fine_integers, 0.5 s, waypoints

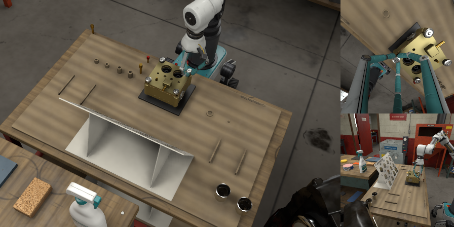R 556 170 124, -1 0 -100, 38 -92 0, 14, tips 0 -13 198, 8 3 198, -14 12 200. Base. Camera 1451 535 1250, -51 -24 -83, -51 86 7
55607,16969,12404,-30789,-6090,121,1393,0,-1301,19821,824,265,19789,-1437,1153,19970,0,0,0

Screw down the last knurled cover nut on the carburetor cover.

55650,17023,12427,-30745,-6285,118,1685,0,603,19114,-970,561,19191,677,-1437,18690,4,3,1
